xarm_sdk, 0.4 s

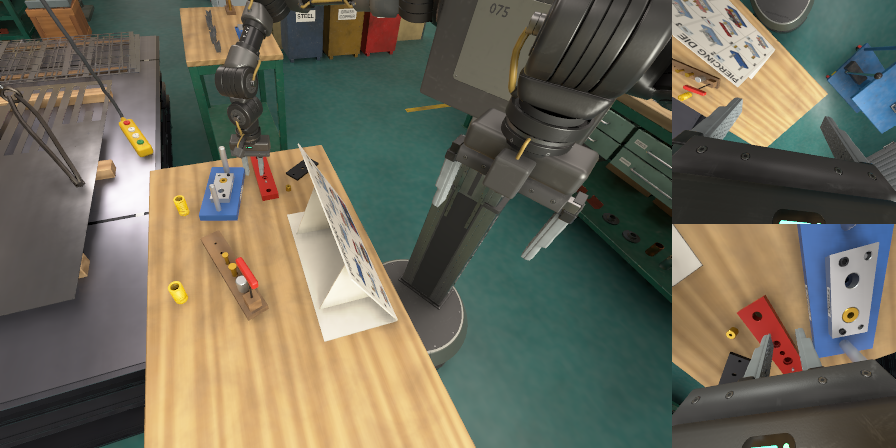R 381 -539 934, 0 0 -100, 72 -70 0, 32. L 511 132 1342, 0 0 -100, 0 100 0, 110. Base. Camera 845 163 1635, -52 -40 -76, -67 74 6
right.set_servo_cartesian([380.6, -538.9, 934.3, 179.7, 0.1, 45.7])
right.set_gripper_position(251)
left.set_servo_cartesian([510.9, 132.1, 1341.7, -180.0, -0.3, -179.9])
left.set_gripper_position(850)
base.move(0.0, 0.0, 0.0)

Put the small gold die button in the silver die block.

right.set_servo_cartesian([331.8, -492.0, 927.4, 180.0, 0.1, 45.7])
left.set_servo_cartesian([510.6, 132.5, 1341.8, -180.0, -0.2, -179.9])
